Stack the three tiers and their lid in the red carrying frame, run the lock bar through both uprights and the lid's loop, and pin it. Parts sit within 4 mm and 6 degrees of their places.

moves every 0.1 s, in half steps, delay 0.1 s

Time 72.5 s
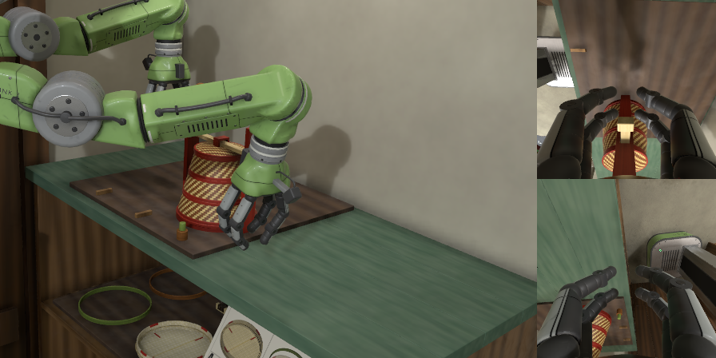C520 R500623521487598518421501438025t518479646i518520646m482521646r482479646e431569501 L451610644507600496574498568026t519521647i518479646m482481647r482520647e385560604

L498498498t500494500i500504500m500506500r500495500
Lt500495500i500504500m500506500r500495500
Lt500494500i500504500m500505500r500495500
Li500504501r500495500
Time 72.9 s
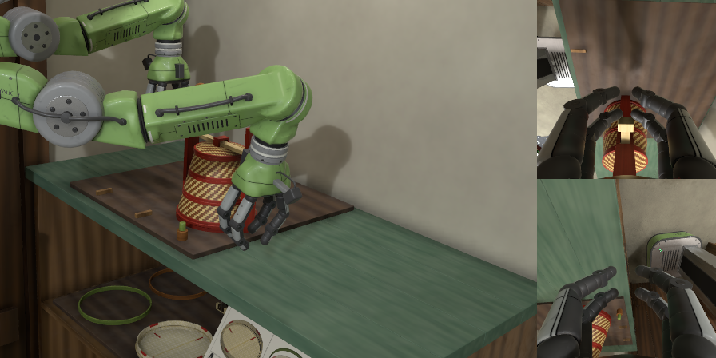C520 R500623520487598518421501438025t518479646i518520646m482521646r482479646e431569501 L451610644506600496574498568014t519514647i518484646m482488647r482514647e385560604

Li500504501
L500498496i500505500
L505498489
L510498483
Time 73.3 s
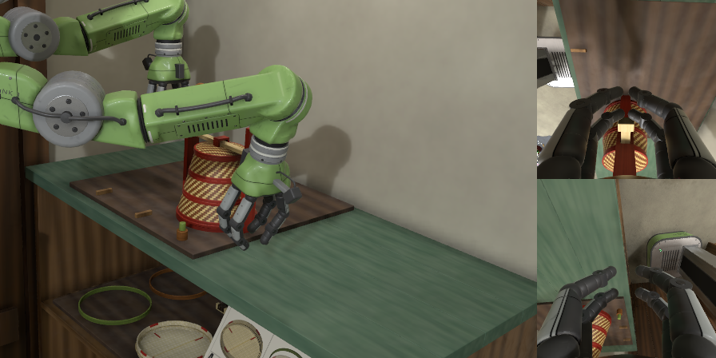C520 R500623520487598518421501438025t518479646i518520646m482521646r482479646e431569501 L451610644506600496574498568005t519510647i518489647m482490647r482510647e385560604

Re502498502 L514498478e512504495
R495500507 L516500476
R488504519500498500500 L516500478
R476506541500494498500 L514498482
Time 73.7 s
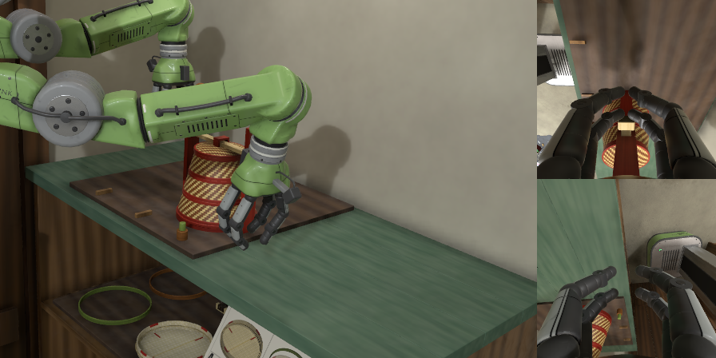C520 R499623521487598518421501438025t518479646i518520646m482521646r482479646e431569501 L455610640506600496573498568004t519510647i518490647m482490647r482510647e386560602

R463508568498492498500 L509498487
R455510587498490498500 L503498492
R452512598498488498500
R454514597500488498500 L496500500t500505500i500495500m500494500r500505500
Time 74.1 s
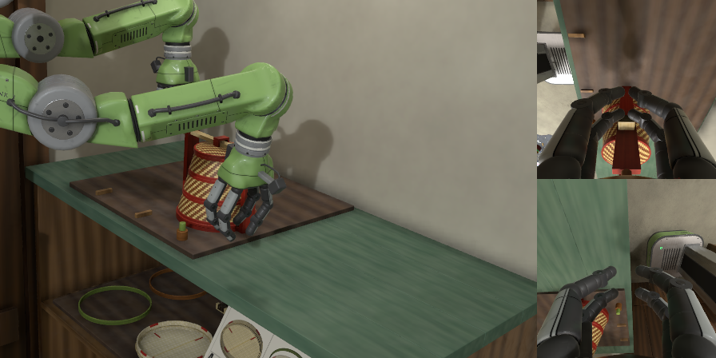C520 R492626536487598515426501433025t518479646i518521646m482521646r482479646e427571504 L457610637506600496574498568004t519510647i518490647m482490647r482510647e388560601

R454514597500488500500 L491498507t500511500i500489500m500487500r500513500
R452514596500490500500 L485496514t500515500i500484500m500482500r500518500
R446516594500490498500 L480492518t500513500i500486500r500514500
R441522589 L469488529r500507500
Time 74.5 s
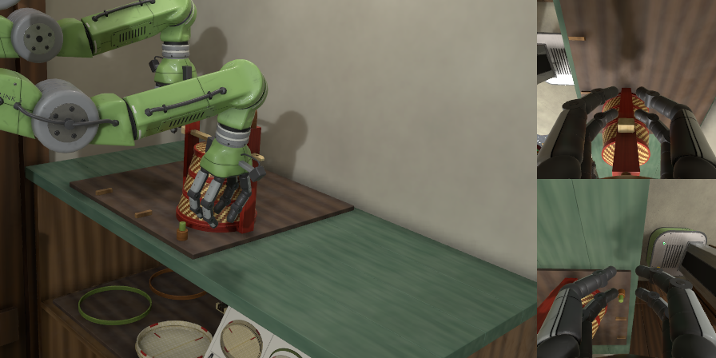C520 R483629556487598513431500427026t518479646i518521646m482521646r482479646e425574510 L456610639506600496574498568028t519523647i518478647m482477647r482524647e387560601

R438528583502496500500 L453480547m500497500
R445526566502498500500 L442474556
R458520545 L440470561
R478514522 L451472549
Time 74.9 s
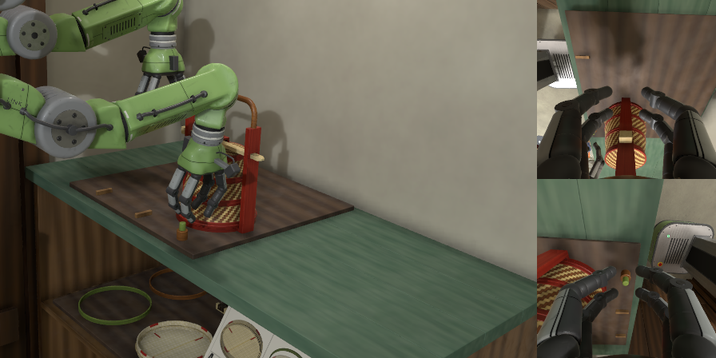C520 R472634571487598512434500425026t518479646i518521646m482521646r482479646e422578514 L446605649507600496573498568040t519528647i518472647m482472647r482528647e383559605

R493512509 L465478534
R498510500 L482488516
L492494505
hold
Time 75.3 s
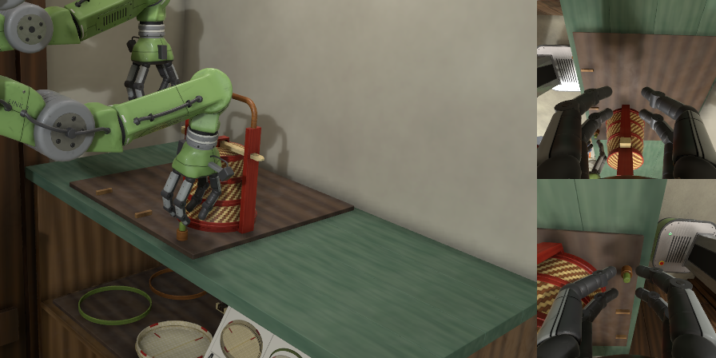C520 R470637574487598512433501425026t518479646i518521646m482521646r482479646e421580515 L440602656507600496574498568040t519528647i518472647m482472647r482528647e380557608

hold
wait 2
R500508498
R502518496
R502526496e504502502
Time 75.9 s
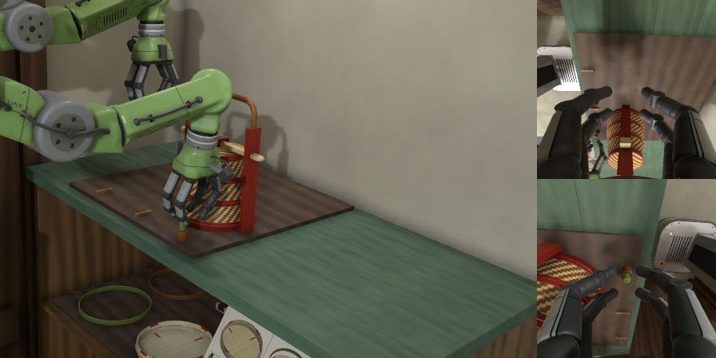C520 R470638573487598513433501425026t518479646i518521646m482521646r482479646e421580514 L440602656506600496574498568040t519528647i518472647m482472647r482528647e380557609

R502528498
R500524498
R498520498t500502500i500498500m500498500r500502500
R500510498t500505500i500495500m500496500r500504500
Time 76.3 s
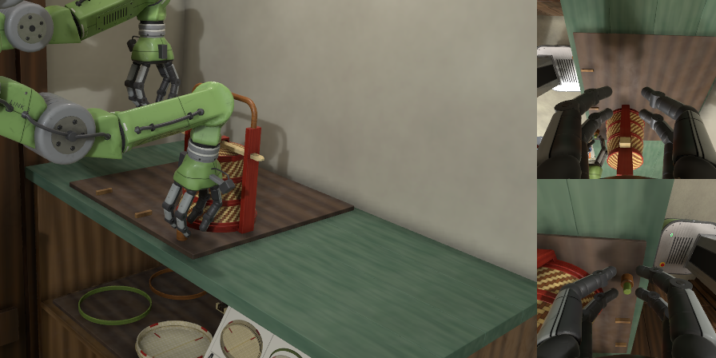C520 R471643573487598512433500425026t518479646i518521646m482521646r482479646e421581514 L440602656506600496573498568040t519528647i518472647m482472647r482528647e380556608

R500506498
Rt500504500i500495500m500496500r500504500
Rt500504500i500495500m500496500r500504500
Rt500504500i500495500m500496500r500504500
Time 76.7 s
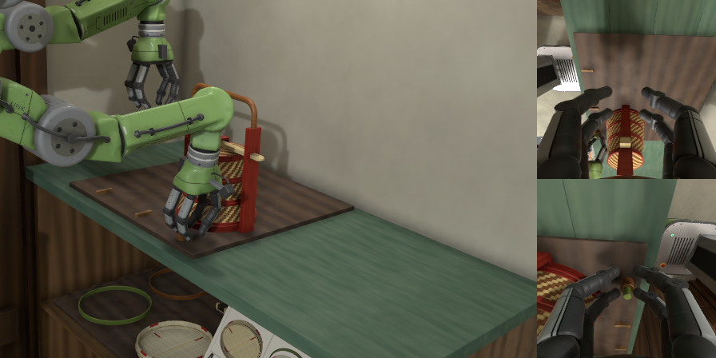C520 R471645573487598513433501425016t518484646i518516646m482517646r482483646e421582514 L440602656506600496574498568040t519528647i518472647m482472647r482528647e380556608

Rt500504500i500495500m500496500r500504500
Rt500504500i500495500m500496500r500504500
Rt500504500i500495500m500501500r500499500
Rt500504500i500495500m500501500r500499500
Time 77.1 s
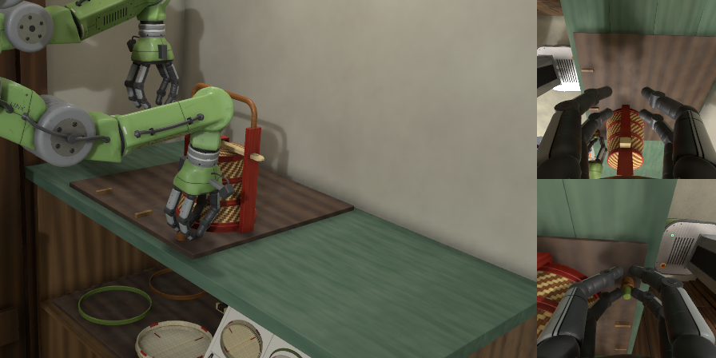C520 R471645573487598513433501425005t518489646i518510647m482513647r482487647e421582514 L440602656506600496574498568040t519528647i518472647m482472647r482528647e380556608

Rt500504500i500495500
R498494498t500504500
R498490498t500503498i500495497m500494498r500506498
R498482498t500507497i500489495m500488496r500512496
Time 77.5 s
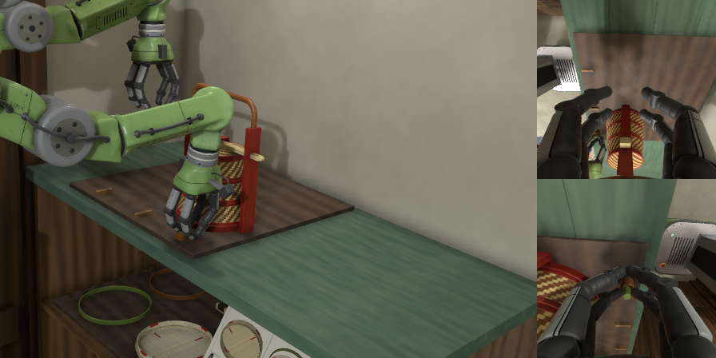C520 R471645573487598513433501425000t518493647i518506647m482514647r482486647e421582514 L440602656506600496574498568040t519528647i518472647m482472647r482528647e380556608

R498476498t500509495i500485492m500485494r500515494
R500470498t500509496
R498468498i500487494
R498472498
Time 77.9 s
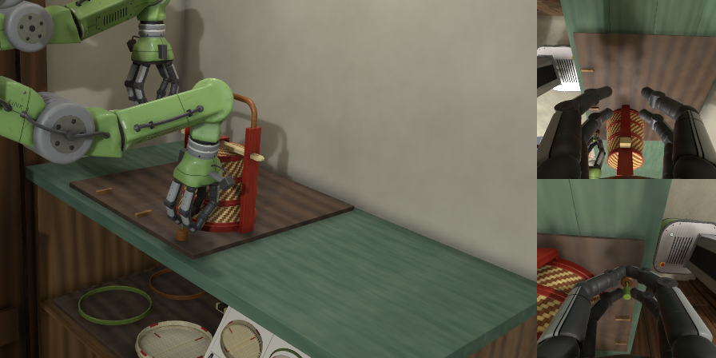C520 R471640573487598513433501426000t518494646i518505646m482512646r482488646e421580514 L440602656506600496574498568040t519528647i518472647m482472647r482528647e380556608

R498476500
R498486500
hold
hold
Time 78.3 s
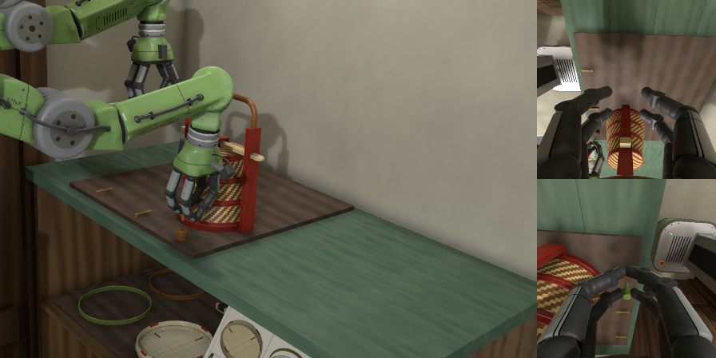C520 R471636573487598513433501426000t518494646i518505646m482512646r482488646e421579514 L440602656506600496574498568040t519528647i518472647m482472647r482528647e380556609

hold
hold
hold
R500500496
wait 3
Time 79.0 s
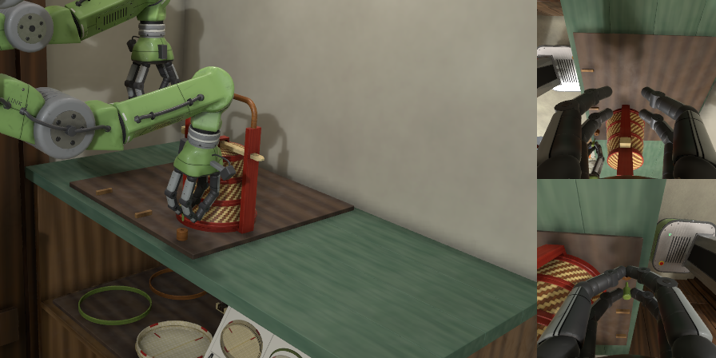C520 R471636573487598513433501425000t518494646i518505646m482512646r482488646e421579514 L440602656506600496574498568040t519528647i518472647m482472647r482528647e380556608

R508486497
R520472496500502500500
R536448494502504500500
R548432493502504502500
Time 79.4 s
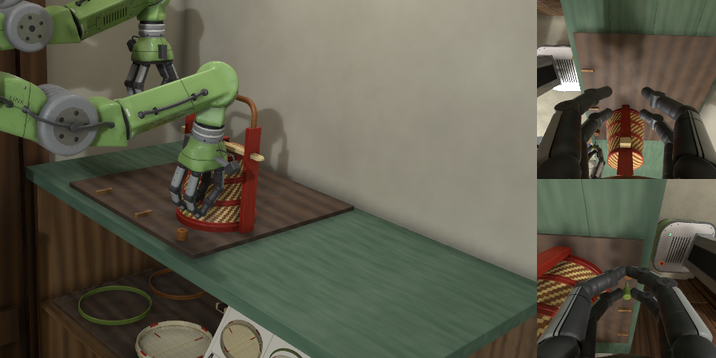C520 R474632572487598513433501426000t518494646i518505646m482512646r482488646e423578515 L440602656506600496574498568040t519528647i518472647m482472647r482528647e380556608

R557418492500504502500
R561414491500506500500
R561410491500506500500
R560412496500506500500
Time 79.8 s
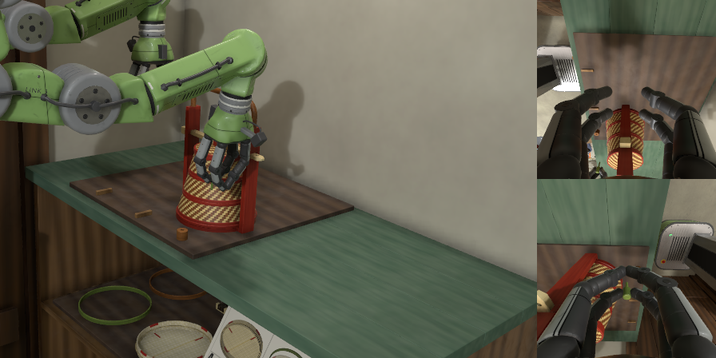C520 R486616571487598514430501429000t518494646i518505646m482512646r482488646e431569518 L440602656506600496574498568040t519528647i518472647m482472647r482528647e380556608

R563420509500504500500
R561434526500504500500
R557456546
R549476559502502500500
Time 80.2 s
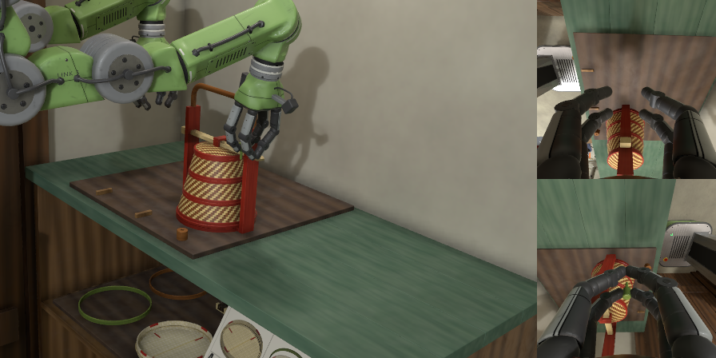C520 R499601574487598515428501431000t518494646i518505646m482512646r482488646e442558524 L440602655506600496574498568040t519528647i518472647m482472647r482528647e380556608

R534492555
R520498538
R504506518
R496508504
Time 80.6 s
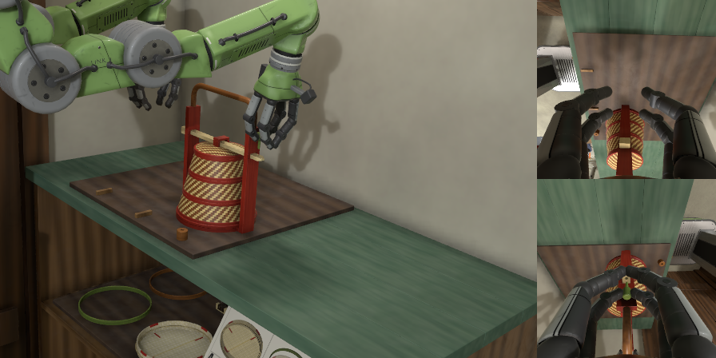C520 R506599584486598515427500431000t518494646i518505646m482512646r482488646e452553532 L440602656506600496574498568040t519528647i518472647m482472647r482528647e380556608

R496508498
R498506498
hold
R498502498
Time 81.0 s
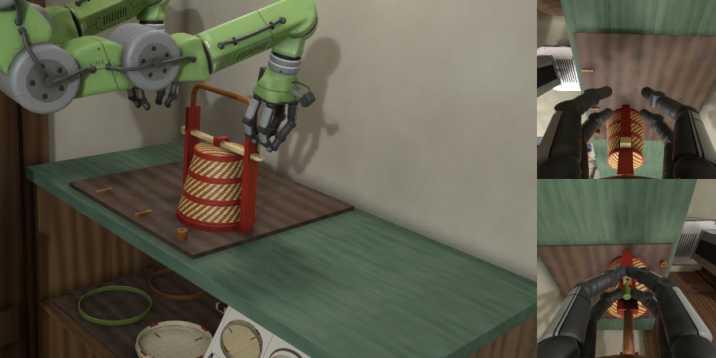C520 R506601584487598516427501431000t518494646i518505646m482512646r482488646e452554532 L440602655506600496574498568040t519528647i518472647m482472647r482528647e380556608

hold
hold
hold
hold
hold
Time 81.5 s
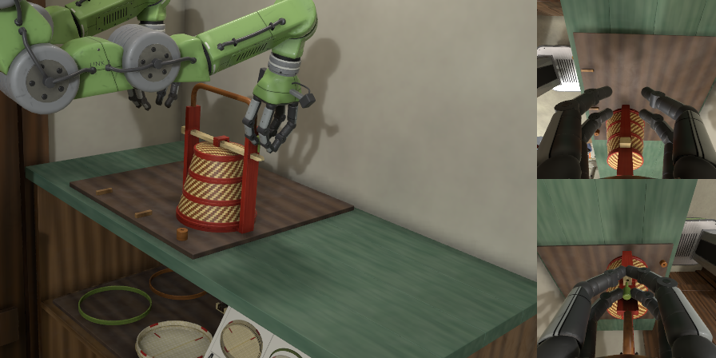C520 R506601584487598516427501431000t518494646i518505646m482512646r482488646e451554532 L440602655506600496574498568040t519528647i518472647m482472647r482528647e380556608

R496500498
R494502499
R496502498
R498502498
R498502498
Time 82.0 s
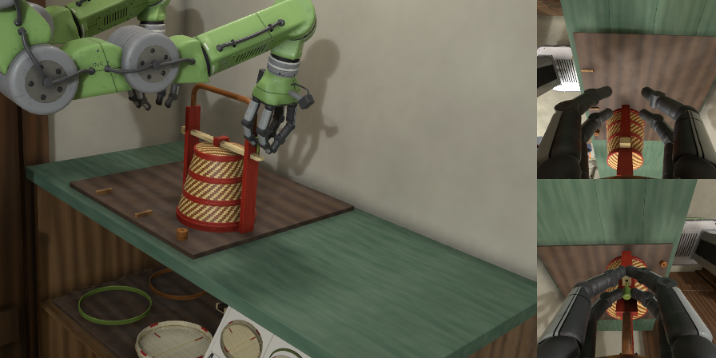C520 R505602584487598516427501431000t518494646i518505646m482512646r482488646e451555532 L440602656506600496574498568040t519528647i518472647m482472647r482528647e380556608

R498504496
R496502498
R496502500
R496502500
